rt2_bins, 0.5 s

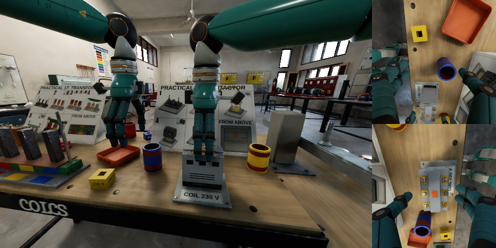R 492 73 113, 0 0 -100, -99 -16 0, 86, tips 0 -53 146, 12 51 147, -12 51 147. L 469 266 133, 0 0 -100, 99 17 0, 99, tips 0 59 146, 12 -58 147, -12 -58 147. Base. Camera 195 27 248, 92 28 -27, 29 -96 0

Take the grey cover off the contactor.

0 128 128 101 128 128 128 142 128 139 128 128 117 128 128 117 128 128 128 128 128 128 128 53 128 128 128 128 128 128 128 128 128 128 128 128
